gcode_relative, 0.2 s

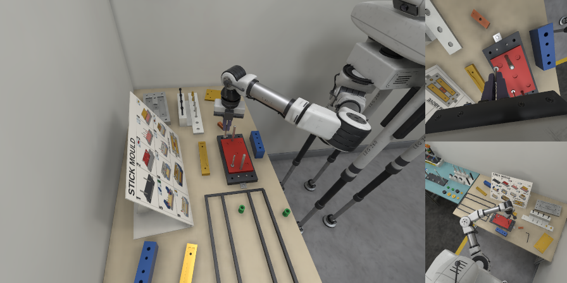R 734 8 986, 0 -1 -100, -97 25 -1, 4. Base. Camera 924 589 1564, -15 -65 -74, -98 17 5

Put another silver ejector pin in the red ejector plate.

G91 G1 X-5.6 Y6.4 Z-13.1 A0.4 B0.2 C-0.6 S0.5
